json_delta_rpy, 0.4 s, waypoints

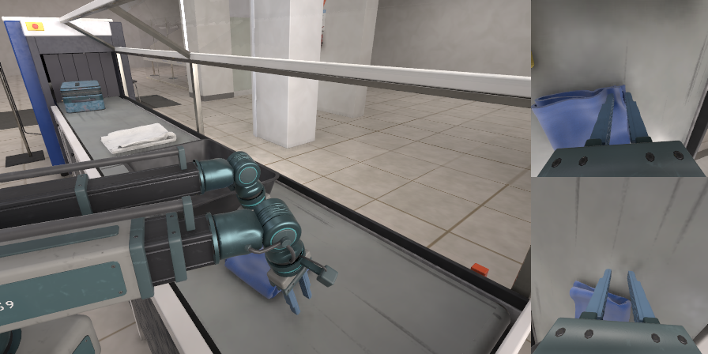R 319 -618 35, 26 -20 -94, -77 55 -33, 30. L 524 -518 32, 23 -18 -96, 77 -57 29, 20. Camera -139 -611 529, 90 13 -42, 13 -99 -1

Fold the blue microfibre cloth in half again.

{"right": {"position": {"x": 0.1, "y": 0.0, "z": 0.0}}, "left": {"position": {"x": -3.3, "y": -0.3, "z": 22.5}, "rotation": {"roll": -8.4, "pitch": -10.8, "yaw": 0.8}}}
